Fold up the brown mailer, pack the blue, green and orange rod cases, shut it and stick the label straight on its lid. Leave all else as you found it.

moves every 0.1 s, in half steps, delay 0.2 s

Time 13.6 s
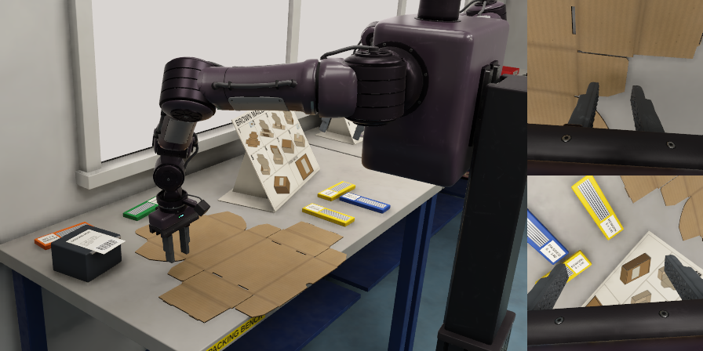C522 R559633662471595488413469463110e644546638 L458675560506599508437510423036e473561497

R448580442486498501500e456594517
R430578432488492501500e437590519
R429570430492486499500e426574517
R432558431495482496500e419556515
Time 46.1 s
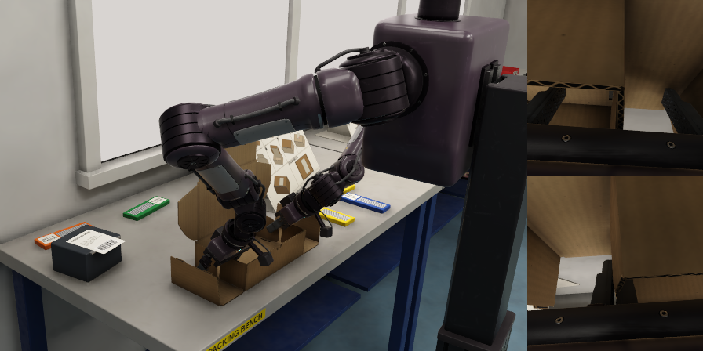C522 R512679609442570540443500418003e591584640 L478685561461586532438500422105e475577484

L505512496501502502460
L504516495501500502460
L504516495501500502460
L504516495501500504460
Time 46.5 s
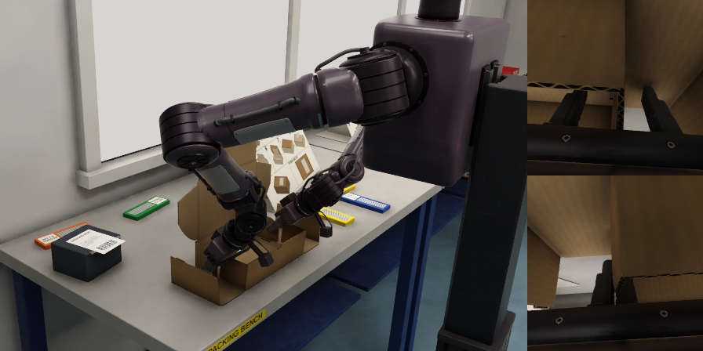C522 R512679609441570540443500418002e591584640 L478685561461586532437500422047e475577484

hold
hold
hold
hold
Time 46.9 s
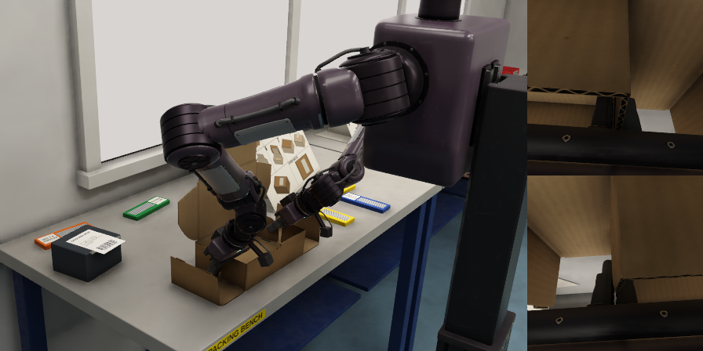C522 R513679609441570540443500418003e591584640 L478686561460586531438500422003e475577485

hold
R503504498499500498537
hold
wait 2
R503504498502500499500
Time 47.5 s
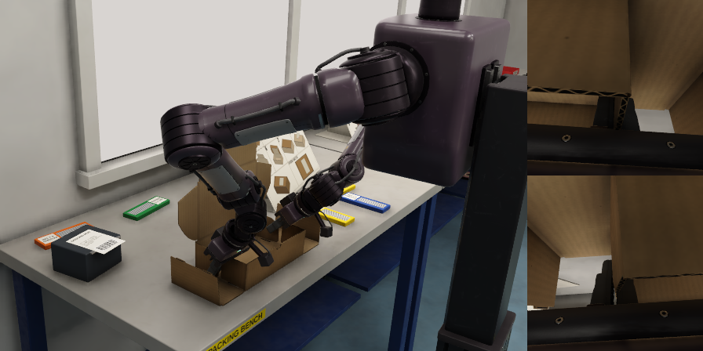C522 R512679609442571540443500418017e591585640 L478686561460586531438500422002e475577485

hold
R502488496498500497540
R504458495491500491540
R502444493485498489540
